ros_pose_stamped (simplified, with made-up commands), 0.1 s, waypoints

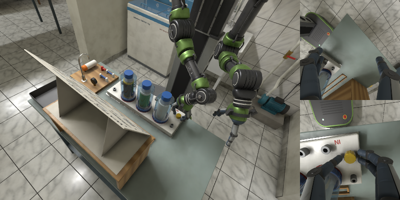R 363 177 60, 0 -1 -100, 1 100 -1, 36, tips 0 -27 145, 12 26 146, -12 26 146. L 400 384 207, 0 0 -100, 77 64 0, 126, tips 0 75 145, 12 -73 147, -12 -73 147. Base. Camera 907 275 750, -57 -32 -76, -60 79 12
right_pose: {position: {x: 0.3626, y: 0.1773, z: 0.0600}, orientation: {x: -0.005, y: -1.000, z: 0.003, w: 0.001}}
right_gripper: {position: 0.0365}
right_thumb: {thumb_x: 0.0000, thumb_y: -0.0271, thumb_z: 0.1451}
right_index: {index_x: 0.0115, index_y: 0.0265, index_z: 0.1465}
right_middle: {middle_x: -0.0115, middle_y: 0.0265, middle_z: 0.1464}
left_pose: {position: {x: 0.4000, y: 0.3836, z: 0.2065}, orientation: {x: 0.426, y: 0.905, z: -0.002, w: 0.000}}
left_gripper: {position: 0.1261}
left_thumb: {thumb_x: 0.0000, thumb_y: 0.0745, thumb_z: 0.1454}
left_index: {index_x: 0.0115, index_y: -0.0733, index_z: 0.1467}
left_middle: {middle_x: -0.0115, middle_y: -0.0730, middle_z: 0.1470}
base: {forward: 0.0000, left: 0.0000, turn_left: 0.000}

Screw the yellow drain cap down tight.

right_pose: {position: {x: 0.3621, y: 0.1777, z: 0.0593}, orientation: {x: 0.002, y: -1.000, z: 0.003, w: 0.000}}
right_thumb: {thumb_x: 0.0000, thumb_y: -0.0270, thumb_z: 0.1451}
right_index: {index_x: 0.0115, index_y: 0.0257, index_z: 0.1464}
right_middle: {middle_x: -0.0115, middle_y: 0.0266, middle_z: 0.1463}
left_pose: {position: {x: 0.4000, y: 0.3835, z: 0.2065}, orientation: {x: 0.426, y: 0.905, z: -0.001, w: 0.000}}
left_thumb: {thumb_x: 0.0000, thumb_y: 0.0745, thumb_z: 0.1455}
left_index: {index_x: 0.0115, index_y: -0.0732, index_z: 0.1468}
left_middle: {middle_x: -0.0115, middle_y: -0.0729, middle_z: 0.1470}
base: {forward: 0.0001, left: 0.0001, turn_left: 0.001}
